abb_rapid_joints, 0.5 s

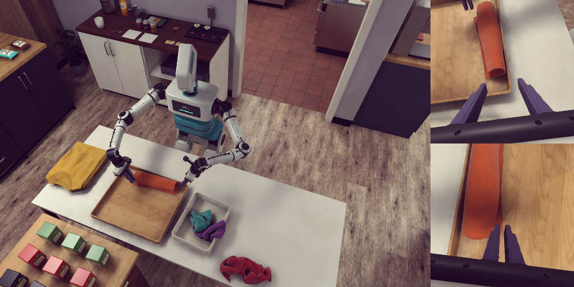R joints 79 26 -74 50 92 -86 -69, 617 -184 69, -1 30 -95, 100 2 0, 10. L joints 71 44 -60 88 96 -87 -48, 517 153 136, 1 -47 -88, -100 -1 -1, 71. Torso joints 333. Base. Camera 1387 727 1721, -59 -25 -77, -38 92 -1
T_ROB_R: MoveAbsJ [79.1,25.8,-74.0,50.0,91.6,-85.8,-68.8], vmax, fine, tool0;
T_ROB_R: g_MoveTo 10.1;
T_ROB_L: MoveAbsJ [70.8,43.5,-60.1,88.3,96.1,-86.7,-47.9], vmax, fine, tool0;
T_ROB_L: g_MoveTo 70.9;
Set_torso [333.2];
Set_base [0.0,0.0,0.0];

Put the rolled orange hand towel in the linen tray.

T_ROB_R: MoveAbsJ [76.7,22.8,-77.4,48.0,89.6,-81.2,-68.0], vmax, fine, tool0;
T_ROB_R: g_MoveTo 0.2;
T_ROB_L: MoveAbsJ [70.4,43.4,-60.2,88.1,96.1,-86.4,-48.3], vmax, fine, tool0;
Set_torso [336.3];
Set_base [-0.1,0.0,0.0];
